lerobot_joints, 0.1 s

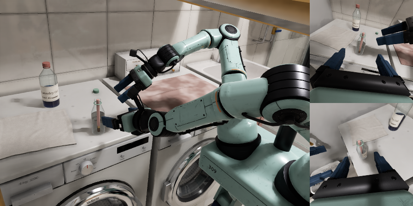R joints -34 -55 -58 139 84 -34 40, 255 -470 166, 73 -25 -64, -32 -95 1, 74. L joints -33 54 16 99 115 20 19, 322 -357 146, 8 -92 -38, -100 -9 0, 94. Torso joints 340. Camera 660 251 582, -55 -69 -48, -81 58 9
{"right_j1.pos": -34.3, "right_j2.pos": -54.7, "right_j3.pos": -57.8, "right_j4.pos": 139.2, "right_j5.pos": 83.9, "right_j6.pos": -34.1, "right_j7.pos": 40.5, "right_grip.pos": 78, "left_j1.pos": -32.7, "left_j2.pos": 53.6, "left_j3.pos": 16.5, "left_j4.pos": 98.6, "left_j5.pos": 114.8, "left_j6.pos": 19.8, "left_j7.pos": 19.3, "left_grip.pos": 100, "t1.pos": 339.9}

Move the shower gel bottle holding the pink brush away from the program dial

{"right_j1.pos": -35.7, "right_j2.pos": -54.3, "right_j3.pos": -59.5, "right_j4.pos": 138.7, "right_j5.pos": 81.9, "right_j6.pos": -33.8, "right_j7.pos": 42.1, "right_grip.pos": 78, "left_j1.pos": -32.7, "left_j2.pos": 53.6, "left_j3.pos": 16.5, "left_j4.pos": 98.5, "left_j5.pos": 114.7, "left_j6.pos": 19.8, "left_j7.pos": 19.4, "left_grip.pos": 100, "t1.pos": 339.9}
